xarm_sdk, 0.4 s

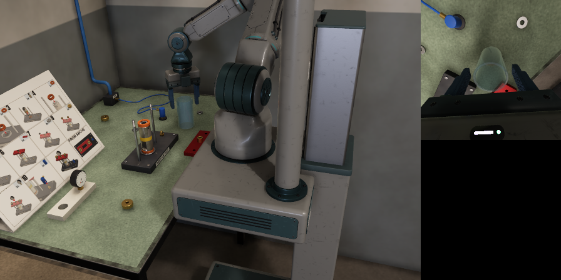R 357 -318 92, 1 0 -100, -79 -61 -1, 78. Base. Camera -162 836 671, 30 -81 -50, -95 -32 -5
arm.set_servo_cartesian([356.9, -317.9, 91.7, -179.3, -0.2, -52.2])
arm.set_gripper_position(601)
base.move(0.0, 0.0, 0.0)

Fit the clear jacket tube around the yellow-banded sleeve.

arm.set_servo_cartesian([356.8, -317.7, 91.1, -179.3, -0.3, -52.2])
arm.set_gripper_position(400)
